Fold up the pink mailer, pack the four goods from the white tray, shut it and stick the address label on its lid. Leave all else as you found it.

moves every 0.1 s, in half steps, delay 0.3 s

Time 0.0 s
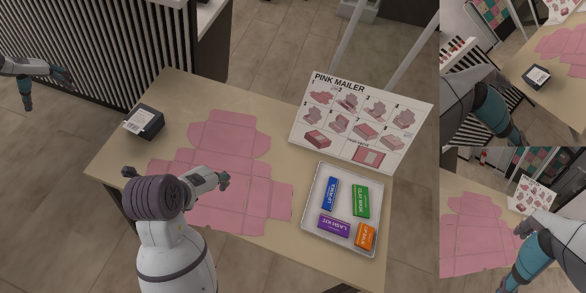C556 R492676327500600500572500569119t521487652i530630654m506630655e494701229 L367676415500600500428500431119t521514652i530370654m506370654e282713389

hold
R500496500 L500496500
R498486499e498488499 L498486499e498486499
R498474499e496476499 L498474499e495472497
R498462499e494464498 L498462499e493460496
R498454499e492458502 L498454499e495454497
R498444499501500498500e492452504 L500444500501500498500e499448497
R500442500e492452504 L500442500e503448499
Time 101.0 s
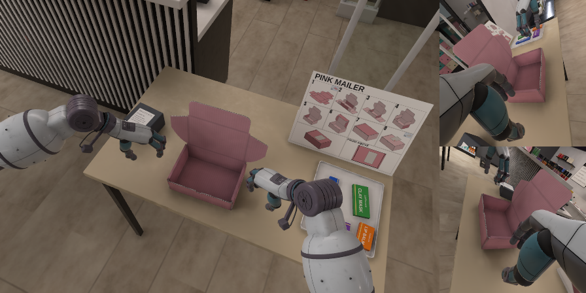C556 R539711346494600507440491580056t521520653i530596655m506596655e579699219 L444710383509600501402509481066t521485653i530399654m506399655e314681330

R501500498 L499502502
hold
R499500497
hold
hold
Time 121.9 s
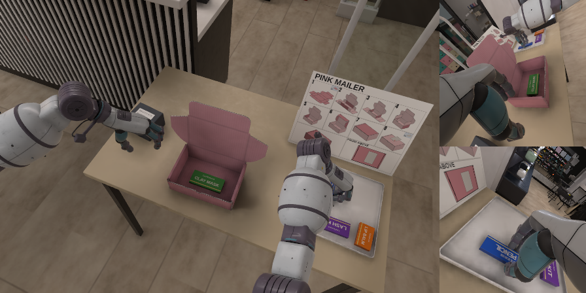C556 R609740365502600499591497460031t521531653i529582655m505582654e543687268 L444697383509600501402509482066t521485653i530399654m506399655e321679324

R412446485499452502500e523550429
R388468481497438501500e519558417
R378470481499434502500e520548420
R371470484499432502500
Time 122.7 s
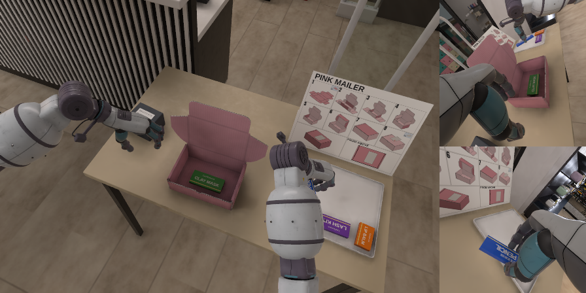C556 R580719361505600501599495513030t521531653i529582655m505582654e551699246 L444697383509600501402509482066t521485653i530399654m506399655e321679324

R360496527501452503500e481512511
R358502533499452504500e474512521
R360502537499452504500e470510528
R361502535499452502500e467508531
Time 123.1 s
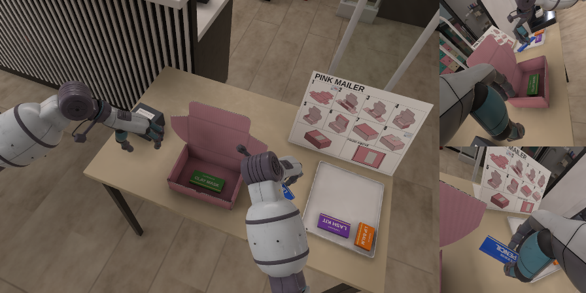C556 R553715362504600502585495552030t521531653i529582655m505582654e551703241 L444697383509600501402509482066t521485653i530399654m506399655e321679324

R361504535501452503500e466506533
R362508533501452503500e467506531
R365514533501450503500e467506531
R392540525501460503500e470514516
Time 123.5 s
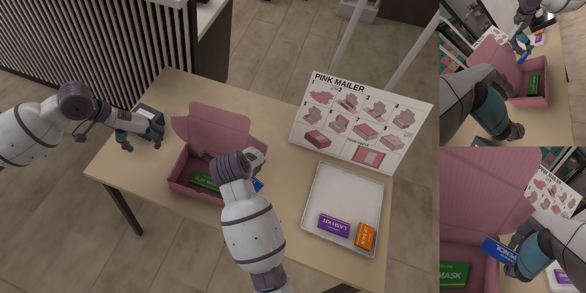C556 R525715369503600502564496577030t521531653i529582655m505582654e545705246 L444697383509600501402509482066t521485653i530399654m506399655e321679324

R437572516e474524495
R475592505
R493592500502500501500
R498574499
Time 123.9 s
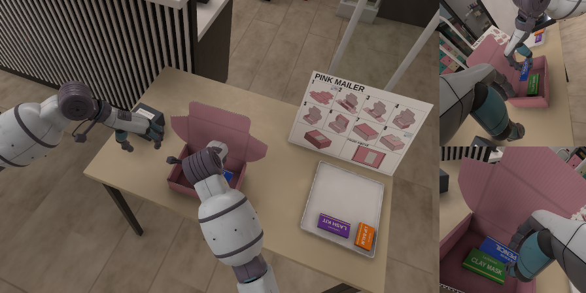C556 R500718375502600503536497593030t521531653i529582655m505582654e539706252 L444697383509600501402509482066t521485653i530399654m506399655e321679324

R498550499
R497524501
R500510500
R500504500
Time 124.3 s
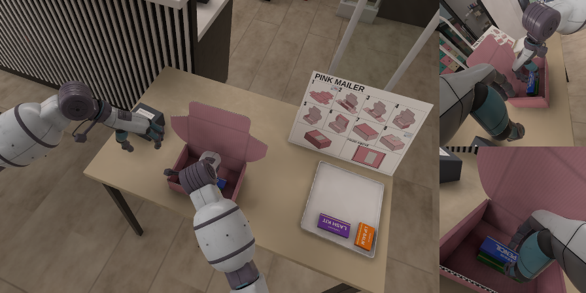C556 R496736375501600503535497594030t521531653i529582655m505582654e535712248 L444697383509600501402509482066t521485653i530399654m506399655e321679324

hold
hold
Rt500512498i500492498m500497499
Rt500503500i500498500m500499500
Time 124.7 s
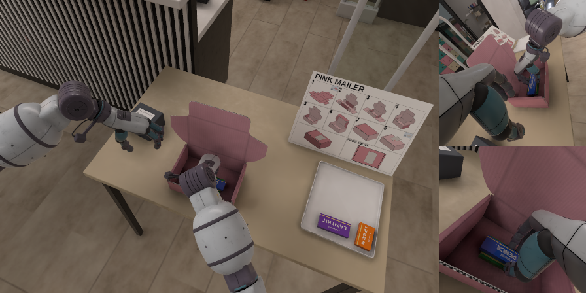C556 R496738375501600503535496594031t521531653i529582655m505582654e535713247 L444697383509600501402509482066t521485653i530399654m506399655e321679324

Rt500499500i500501500m500501500
hold
Ri500501500m500501500
Rt500499500i500501500m500501500
Rt500497500i500504500m500504500
Rt501493500i500509500m500507500
R500502500t501491500i500514500m500510500
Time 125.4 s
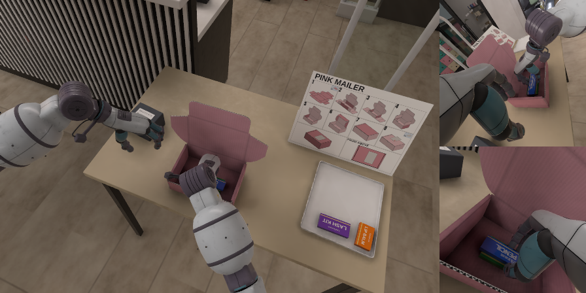C556 R496739375501600503535496594034t521529653i529583655m505584655e535713247 L444697383509600501402509482066t521485653i530399654m506399655e321679324

Rt500490500i500513500m500511500
Rt500493500m501510500
Rm501505500
hold
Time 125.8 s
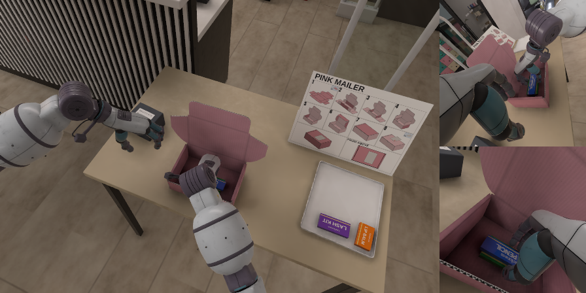C556 R496739375501600503535497594055t521520653i529597655m505594655e535713247 L444697383509600501402509482066t521485653i530399654m506399655e321679324

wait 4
R500498500
R500494500
R500486500
R500470500
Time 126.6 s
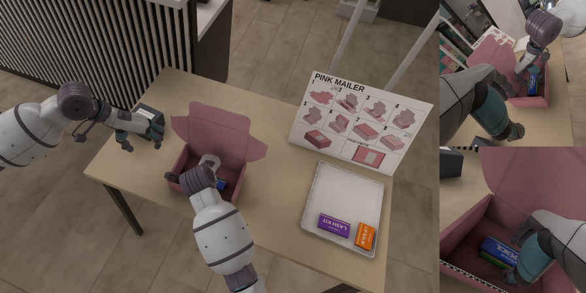C556 R496739375501600503535497594063t521516653i529600655m506600655e535713247 L444697383509600501402509482066t521485653i530399654m506399655e321679324

R502424501e513474523
R516390498e526460529
R559396487i500499500
R605438472
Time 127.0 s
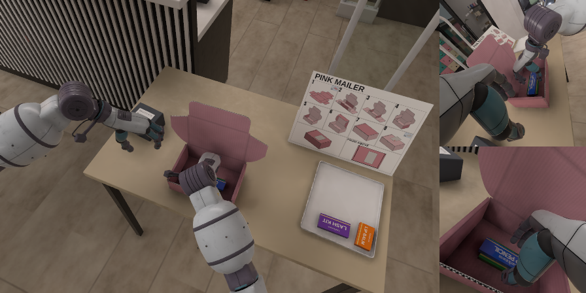C556 R496732375501600503535497594063t521516653i529600655m506599655e536711249 L444697383509600501402509482066t521485653i530399654m506399655e321679324

R637472464
R647486463
R647496463499502502500e571474432
R644496464e568470434
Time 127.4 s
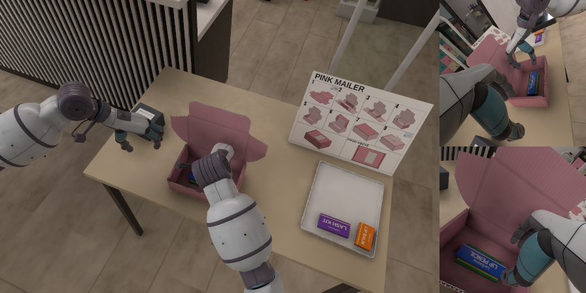C556 R510717372501600503535496594063t521516653i529599655m506599655e543705248 L443698383509600501402509482066t521485653i530399654m506399655e321679324

R643494465500502500500e560470434
R643496463e553470434
R643504455500502500500e550472432
R641510450e546474427
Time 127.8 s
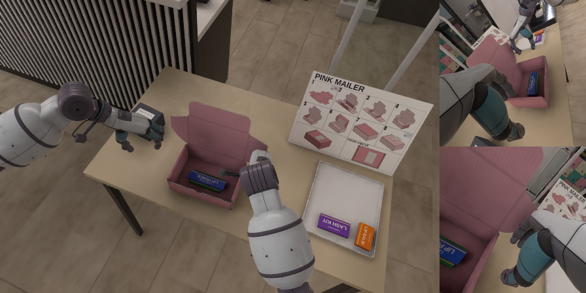C556 R539716365501600503535497594063t521516653i529599655m506599655e558700235 L444697383509600501402509482066t521485653i530399654m506399655e321679324

R639520443500502500500e541476424
R634522440e537476423
R629530432500502500500e533476421
R626534430
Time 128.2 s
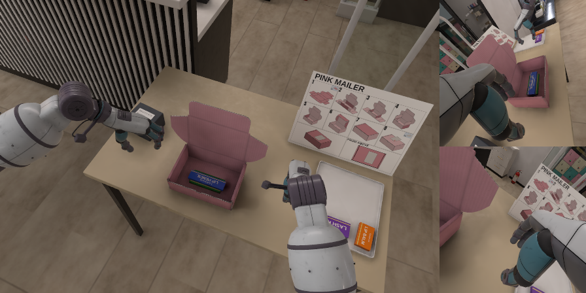C556 R572717354501600503536497593063t521516653i529599655m506599655e570693217 L444697383509600501402509482066t521485653i530399654m506399655e321679324

R625534427501502498500
R614532434
R571522458500502500500
R524510485500502500500
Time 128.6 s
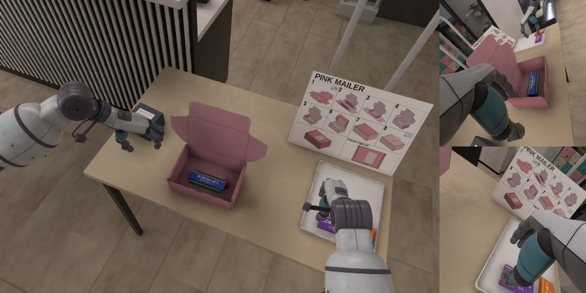C556 R598724341501600503537497593063t521516653i529599655m506599655e576689202 L444697383509600501402509482066t521485653i530399654m506399655e321679324

hold
R496500502
hold
hold
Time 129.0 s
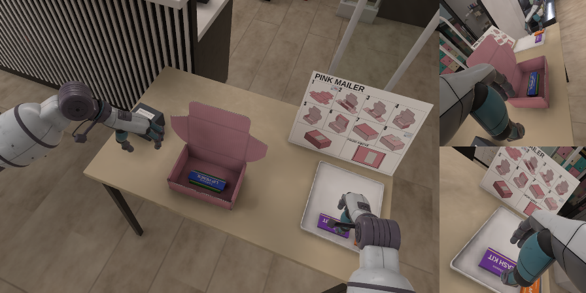C556 R607726335501600503538497592063t521516653i529599655m506599655e577687197 L444697383509600501402509482066t521485653i530399654m506399655e321679324

R501518498
R501538498
R501554498
R503552499500502500500
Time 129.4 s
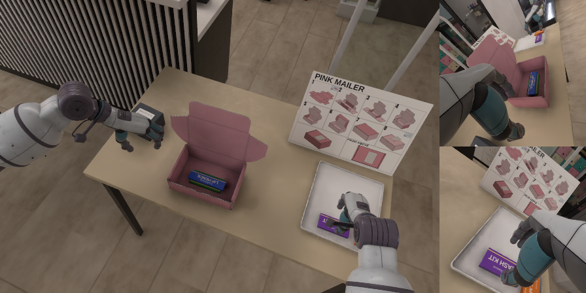C556 R607727335501600503538497592063t521516653i529599655m506599655e577687197 L444697383509600501402509482066t521485653i530399654m506399655e321679324

R503546499
R501540498
R499530497
R498522499
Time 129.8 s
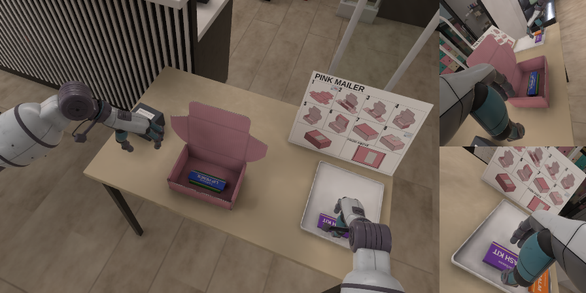C556 R607738335501600503539497592063t521516653i529599655m506599655e575691197 L444697383509600501402509482066t521485653i530399654m506399655e321679324

hold
Rt500501500
hold
hold
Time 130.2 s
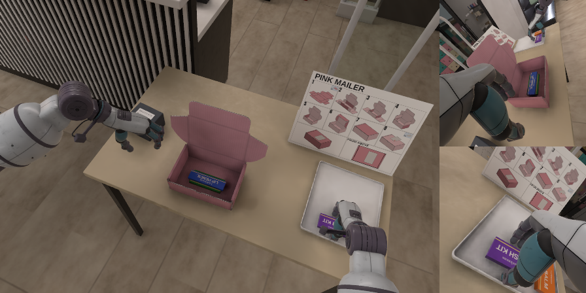C556 R607741335501600503539497592063t521516653i529599655m506599655e574692197 L444697382509600502402509482066t521485653i530399654m506399655e321679324

Rt501501500
Rt501504500i500496500m500496500
Rt501507500i500493500m500493500
Rt501510500i500494500m500490500
Rt501511500i500494500m500495500
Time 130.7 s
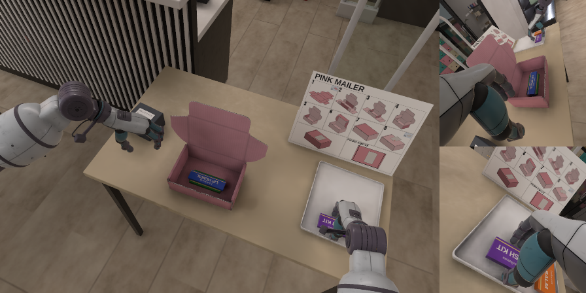C556 R607741335501600502539498592063t521516653i529599655m506599655e574692197 L444697382509600501402509482066t521485653i530399654m506399655e321679324

Rt500501500i500499500m499500500
Rt501504499i500496499m500499499
Rt501511499i500492499m500496499
Rt501517498i500489498m500494499
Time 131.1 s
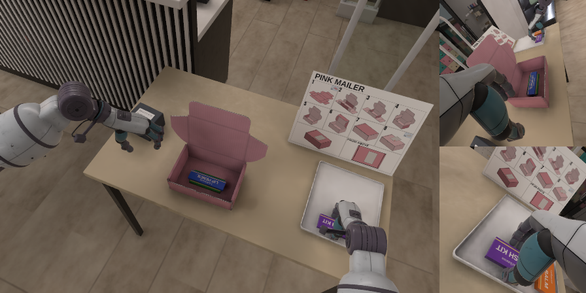C556 R607741334501600502539498592051t521520653i529592655m506591655e574692197 L444697382509600501402509482066t521485653i530399654m506399655e321679324

Rm500496499
Rt502518497i500489498m500494499
Rt502518497
hold
hold
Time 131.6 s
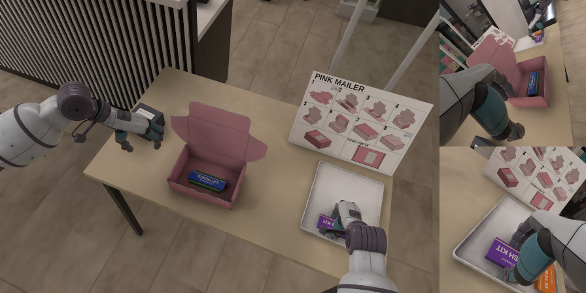C556 R607741334501600502539498592047t521521653i529589654m506589654e574692197 L444697382509600501402509482066t521485653i530399654m506399655e321679324

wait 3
R502496501
R502474501
R492440509
R471406519
R437408537500498500500
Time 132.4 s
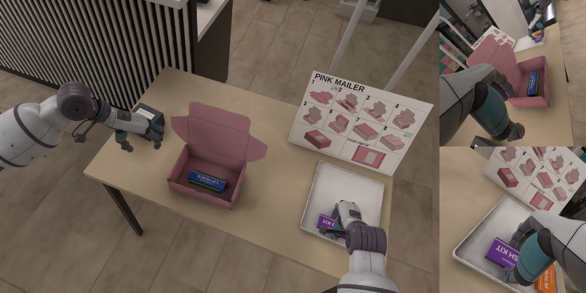C556 R607741335501600502539498592047t521522653i530589655m506589654e574692197 L444697383509600501402509482066t521485653i530399654m506399655e321679324

R402432557e495500554
R379462571
R372468573498498499500
R369470571500496500500
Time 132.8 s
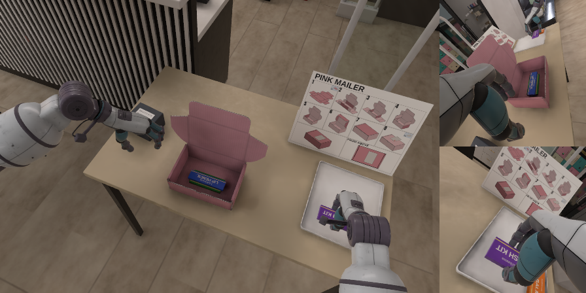C556 R599724340501600503538496592047t521522653i530589655m506589654e575689203 L444697382509600502402509482066t521485653i530399654m506399655e321679324

R368472566
R364482556
R361488550500498500500
R356496543e455522568
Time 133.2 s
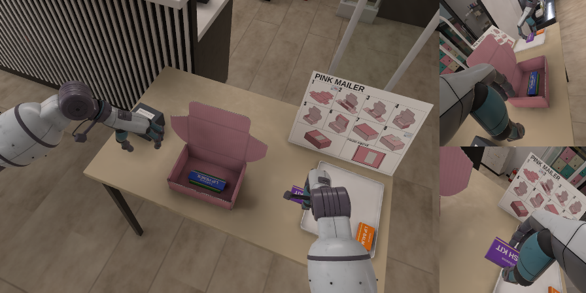C556 R576718352501600503537497593047t521522653i530589655m506589654e571693215 L444697383509600501402509482066t521485653i530399654m506399655e321679324

R355500541
R355502538500498500500
R354504535499496502500
R354502535
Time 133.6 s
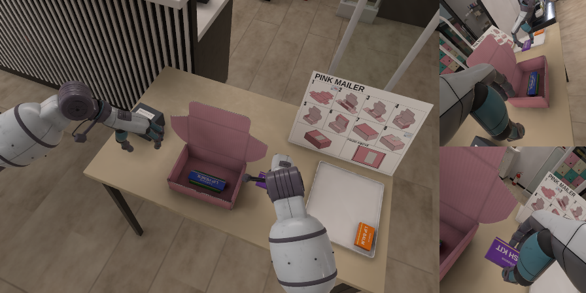C556 R544715364501600503536497593047t521522653i530589655m506589654e559699233 L444697383509600501402509482066t521485653i530399654m506399655e321679324

R356500536e431516572
R370518533e434516559
R396546527500498500500e442522536
R433576513e457530507
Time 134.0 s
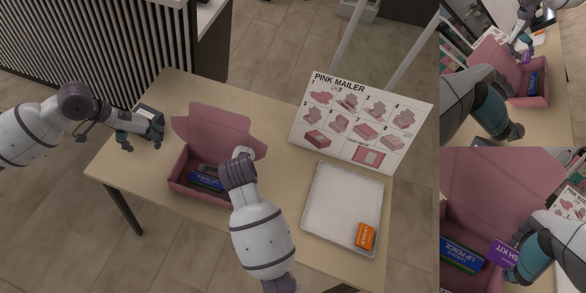C556 R515716371501600503534497594047t521522653i530589655m506589654e546704247 L444697383509600501402509482066t521485653i530399654m506399655e322679324

R472588506e474532485
R496576502e488524478
R503556499
R501528498
